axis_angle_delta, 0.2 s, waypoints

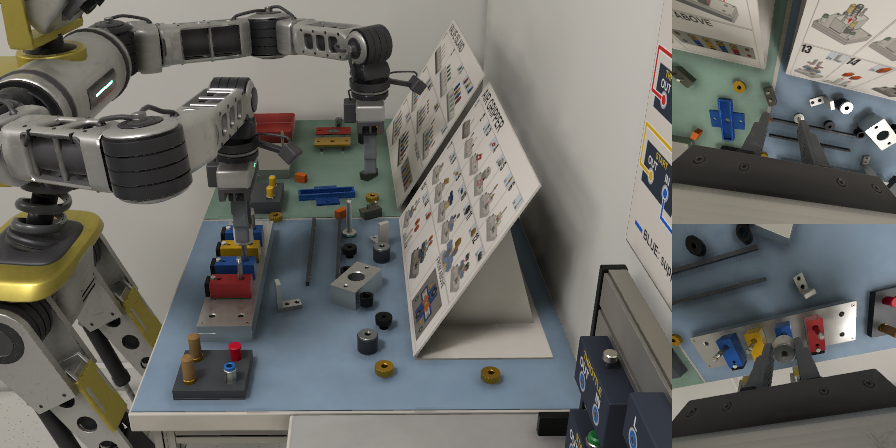R 334 -90 113, 0 0 -100, 7 -100 0, 28. L 518 148 127, 0 0 -100, 6 -100 0, 39. Base. Camera 583 -1149 676, -9 88 -46, 100 8 -3

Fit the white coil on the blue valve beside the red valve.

right position: 0.0 0.0 -0.2; gripper: 1.6
left position: 0.0 0.0 0.0; rotation: 0.41 0.23 0.88 0.1
base: 0.0 0.0 0.0
